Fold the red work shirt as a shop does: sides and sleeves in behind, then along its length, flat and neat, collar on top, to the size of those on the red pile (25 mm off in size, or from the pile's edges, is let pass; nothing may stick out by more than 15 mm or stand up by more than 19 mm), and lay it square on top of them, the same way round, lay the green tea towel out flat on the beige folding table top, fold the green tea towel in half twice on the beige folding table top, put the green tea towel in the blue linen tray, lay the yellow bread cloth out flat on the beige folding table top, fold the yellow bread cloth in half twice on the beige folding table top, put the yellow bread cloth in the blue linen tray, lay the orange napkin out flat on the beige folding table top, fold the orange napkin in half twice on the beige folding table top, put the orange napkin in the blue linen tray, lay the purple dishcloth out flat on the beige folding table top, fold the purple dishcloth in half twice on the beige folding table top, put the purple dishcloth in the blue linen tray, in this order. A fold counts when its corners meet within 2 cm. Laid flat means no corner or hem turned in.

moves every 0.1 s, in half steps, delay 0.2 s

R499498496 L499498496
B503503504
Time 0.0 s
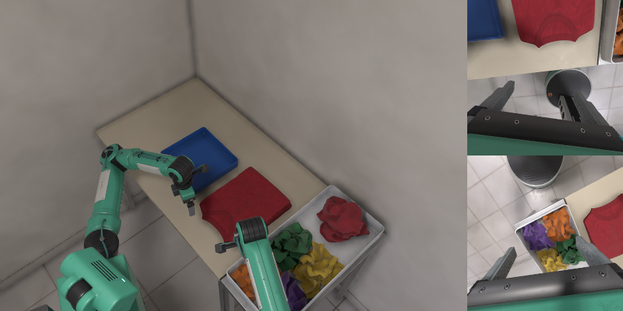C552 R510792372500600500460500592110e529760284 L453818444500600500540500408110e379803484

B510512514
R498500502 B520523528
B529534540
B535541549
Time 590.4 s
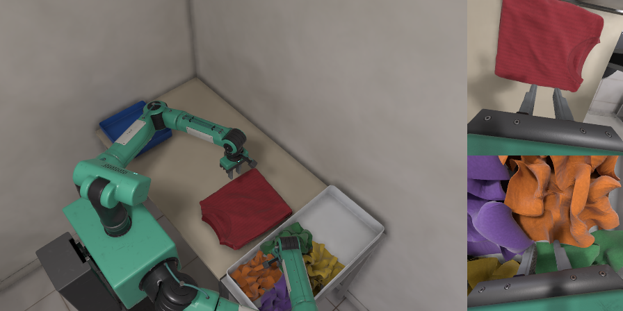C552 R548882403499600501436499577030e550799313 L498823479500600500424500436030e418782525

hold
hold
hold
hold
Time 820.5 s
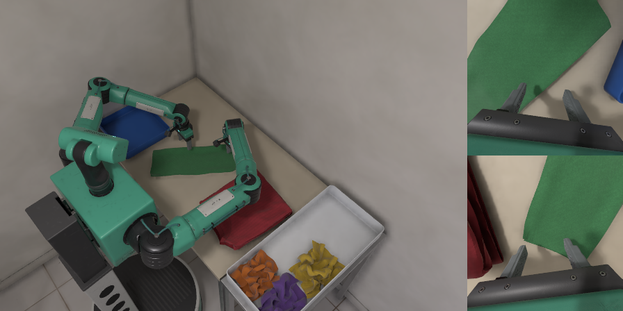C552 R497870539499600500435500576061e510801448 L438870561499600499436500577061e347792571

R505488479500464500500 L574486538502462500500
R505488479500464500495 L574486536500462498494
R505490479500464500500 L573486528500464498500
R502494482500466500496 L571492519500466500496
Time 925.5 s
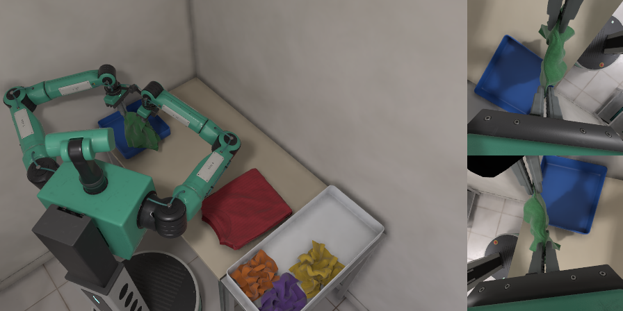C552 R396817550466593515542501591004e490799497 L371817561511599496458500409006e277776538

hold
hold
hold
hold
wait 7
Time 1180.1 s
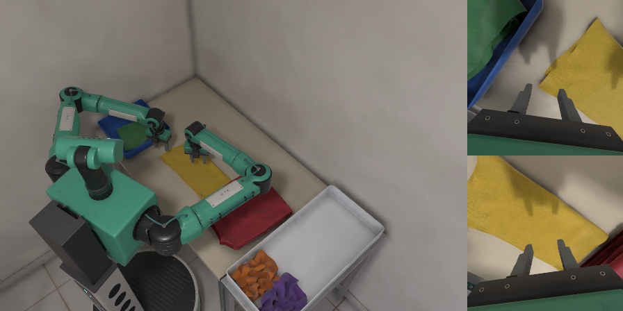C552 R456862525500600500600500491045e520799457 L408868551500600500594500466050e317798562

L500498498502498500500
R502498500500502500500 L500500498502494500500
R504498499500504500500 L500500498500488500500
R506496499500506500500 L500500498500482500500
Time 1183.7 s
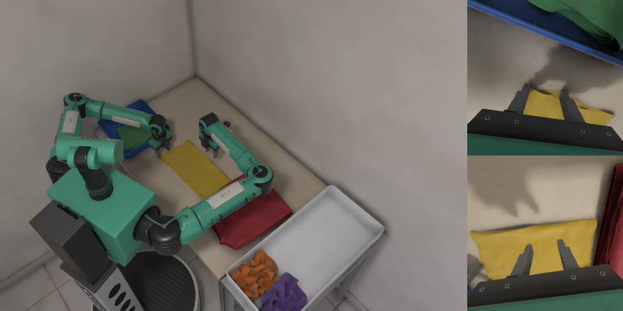C552 R471858534500600500571500429045e522798456 L409882553499600500564501577054e318807562

L499500496
L499502496
L500504498
L500504498
L500504498
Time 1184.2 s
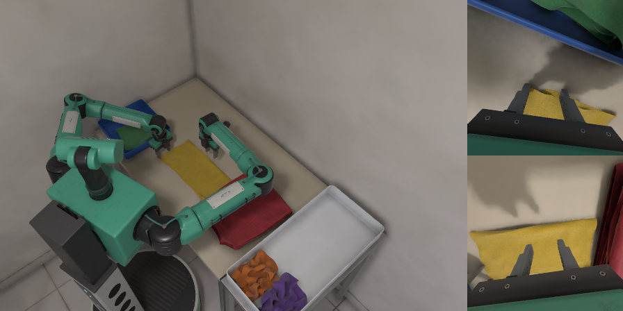C552 R471858534500600500571500429045e522798456 L408883553499600500564501577054e318807562

L500504498
hold
hold
hold
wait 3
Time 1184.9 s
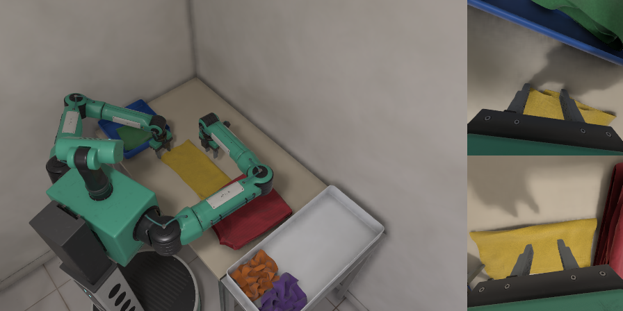C552 R471858534500600500571500429045e522798456 L409883553500600500564500577054e318807562

hold
L498502498
L498502498500500500497
L497502496
L497502494500500502497
L497504494
L497504494500500500497
L495504495
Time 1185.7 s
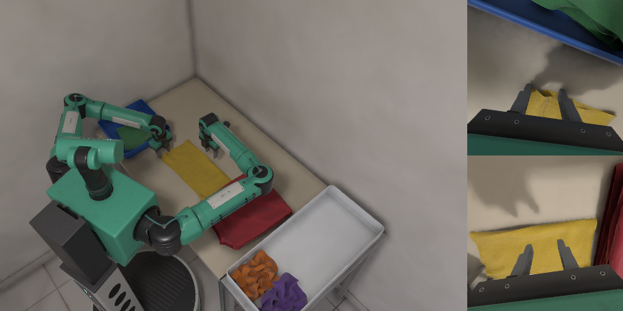C552 R471858534500600500571500429045e522798456 L408883553500600500564500577048e318807562

L495502495498500500497
L495502493
L495504495500500502497
L495504495
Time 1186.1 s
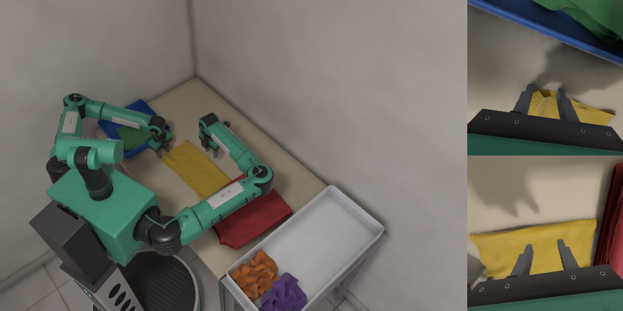C552 R471858534500600500571500429045e522798456 L408883553500600500564500577042e318807562

L497504494500500500497
L497504492
L495502493498500500497
hold
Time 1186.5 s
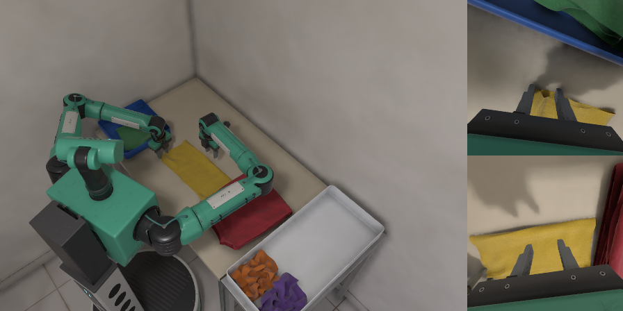C552 R471858534500600500571500429045e522798456 L407883552500600500564500577036e317807562

L497504494500500502497
L497504494
hold
hold
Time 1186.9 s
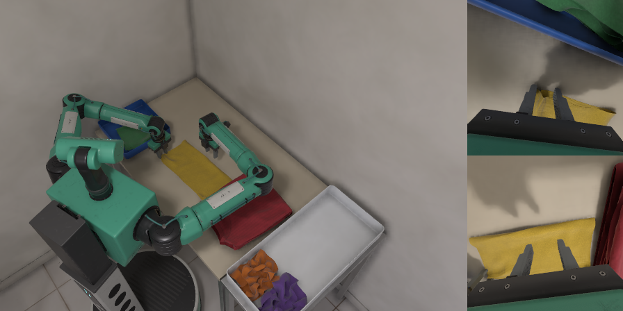C552 R471858534500600500571500429045e522798456 L407883551500600500564500577031e317807562

L497502496
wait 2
L497498496
L497492496
L497482496
L499474496500502500504
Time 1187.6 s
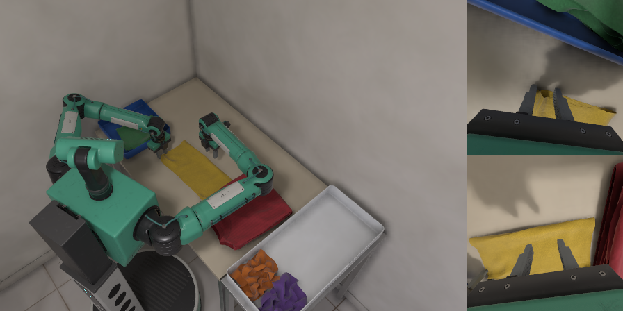C552 R471858534500600500571500429045e522798456 L406883551499600500564501577031e317807562

L499472496500510500500
L502474498500520500500
L502476498500530500500
L501480496500536500500
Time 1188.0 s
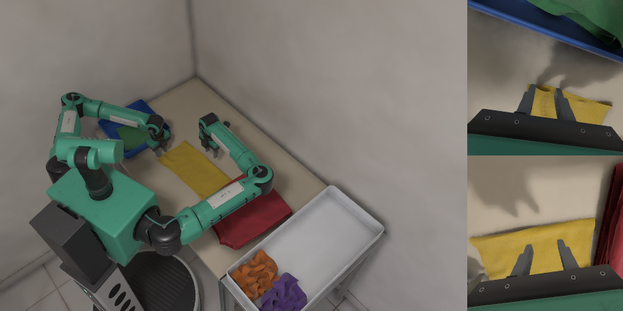C552 R471858534500600500571500429045e522798456 L406878551500600500568501574035e316805562

L501484496500538500500
L501484496500538500504
L501484496500538500500e506488501
L501484496500538500500
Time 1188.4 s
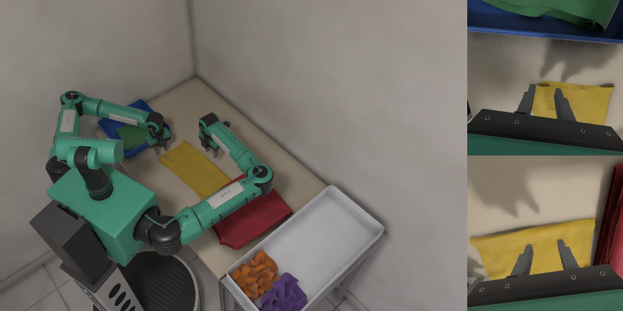C552 R471858534500600500571500429045e522798456 L407874551500600500584500554037e316803562

L504486497500538500500
L501488496500536500500
L502486498500536500500
L501486496500538500505
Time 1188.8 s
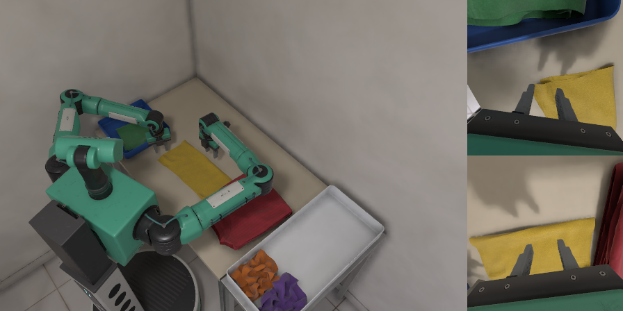C552 R471858534500600500571500429045e522798456 L407871550500600500597500526039e317801562

L503490495500538500500
L504492497500538500500
L504494497500538500500
L502496498500538500500
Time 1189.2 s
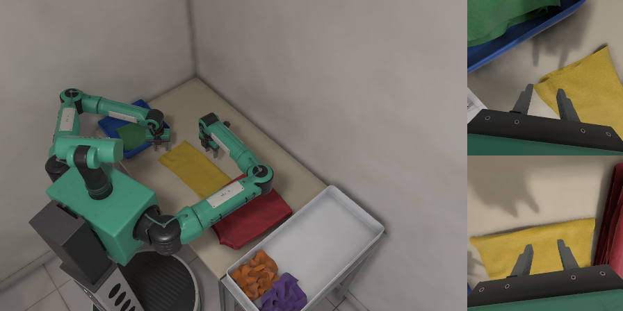C552 R471858534500600500571500429045e522798456 L408870550500600500600500502044e317800562

L502498498500536500500e504494501
L504498497500536500500
L504500497500538500500
L504502497500538500500
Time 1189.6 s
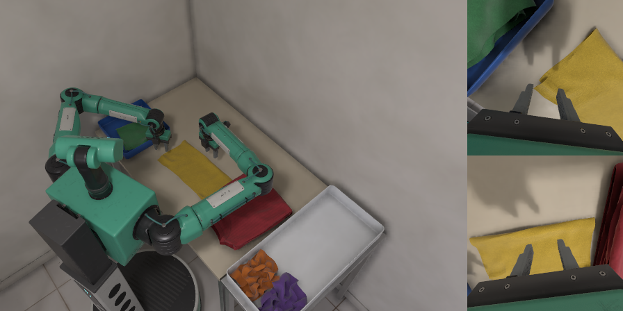C552 R471858534500600500571500429045e522798456 L408869550500600500597500474044e317799562

L502500500500538500500
L502500500500538500500
L502500498500538500500
L504500497502536500500
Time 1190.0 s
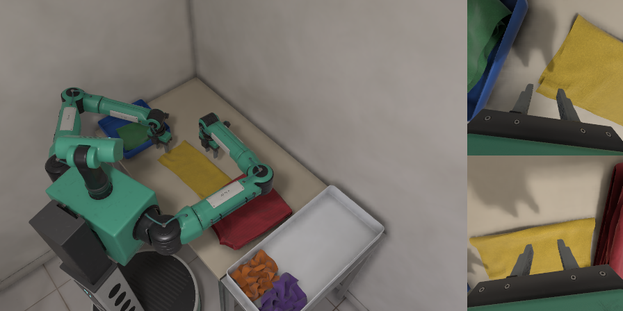C552 R471858534500600500571500429045e522798456 L409870550500600500584500445044e318799562

L504500497502532500500
L502500498500528500504
L500500498500520500500
L500498500500512500500
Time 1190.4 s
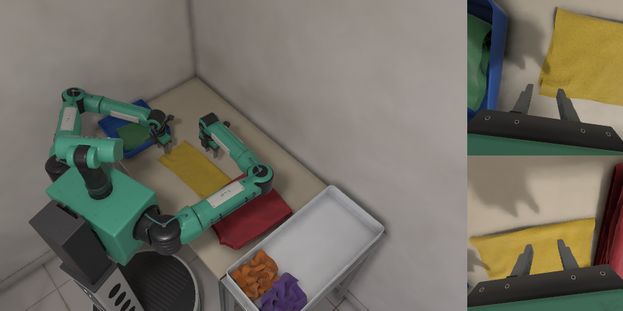C552 R471858534500600500571500429045e522798456 L410870550500600500570500429044e319799562

hold
L502498498
hold
hold
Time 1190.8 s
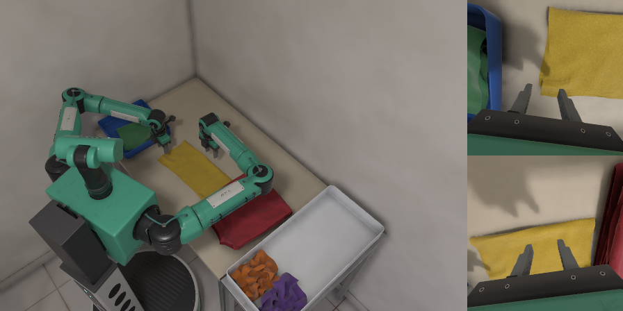C552 R471858534500600500571500429045e522798456 L410870550500600500564500423048e319799562

L500498498500500500503
hold
L500498498500500500494
hold
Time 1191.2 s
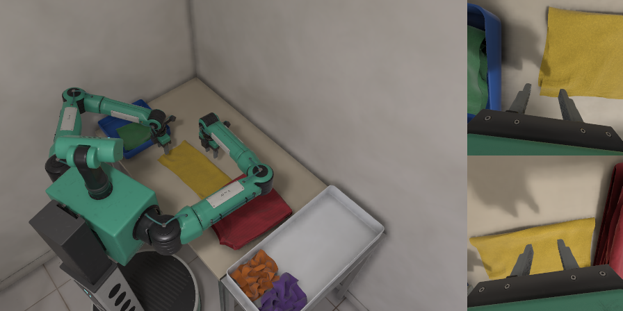C552 R471858534500600500571500429045e522798456 L410870550500600500564500423051e319799563

hold
R499498496500498500500 L498498498500496500500
R499498492500494500503 L497498496500492500500
R500498486500488500500 L499496494500486500500
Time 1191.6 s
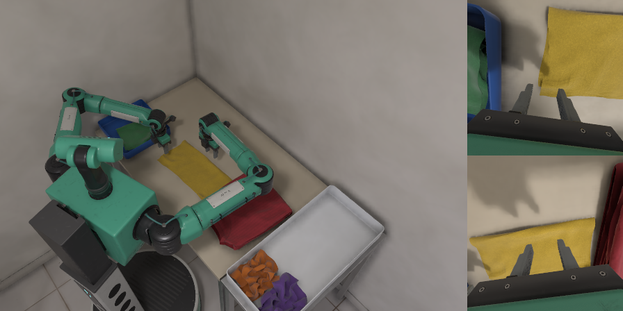C552 R471858534500600500571500429045e522798456 L410870550500600500564500424045e319799563

R500498482500484500493 L499496494502478500496e506494501
R499498478500480500500 L499496492502470500500
R498498474500478500500 L499496492500466500497
R498496472500476500500 L499494492500466500500
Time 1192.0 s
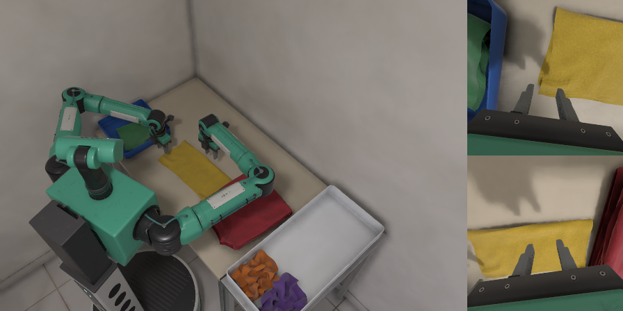C552 R471858532500600500577500436041e523798454 L410870549500600500574501432041e319799563

R498498472500474500495e509494489 L497498490500466500500
R498498472500474500500 L497498492500464500500
R498498474500476500500 L497496492500464500496
R496498472500476500500 L499496492500464500500
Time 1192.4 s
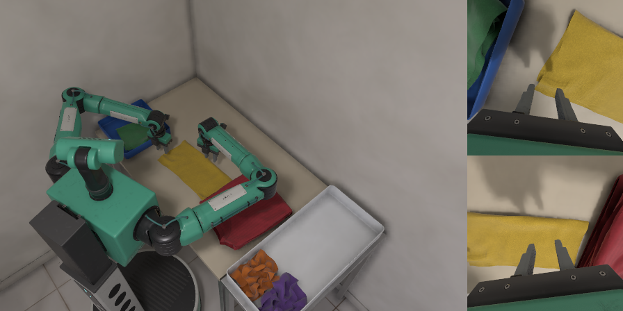C552 R471858526500600500587500451036e525798451 L409870548500600500588500453038e319799563

R496500472500476500496 L499496492500464500500
R496500472500474500500 L497498492500464500500
R496500472500474500500 L497498492500466500496
R494500471500474500500 L497498490500466500500
